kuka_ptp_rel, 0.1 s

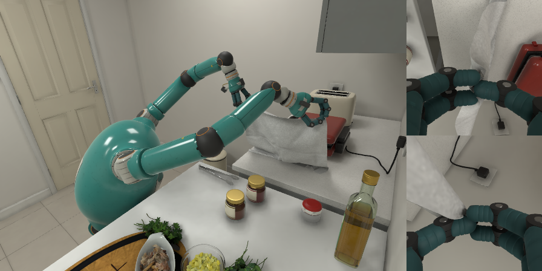R joints 135 56 -78 59 -117 62 -152, 814 -228 290, 88 -9 -47, 47 26 84, 0, tips 0 -7 129, 12 1 130, -12 3 131. L joints 152 49 -84 71 -68 87 103, 582 15 269, 36 -22 -91, 69 72 10, 0, tips 0 9 129, 12 -3 130, -12 -3 130. Torso joints 373. Camera 304 -970 614, 6 90 -43, 99 -10 -7

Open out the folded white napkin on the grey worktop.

R: PTP_REL {A1 -0.58, A2 1.66, A3 -0.03, A4 2.09, A5 1.38, A6 2.33, A7 0.75}
L: PTP_REL {A1 -0.49, A2 -0.94, A3 -0.09, A4 1.26, A5 0.64, A6 0.01, A7 2.01}
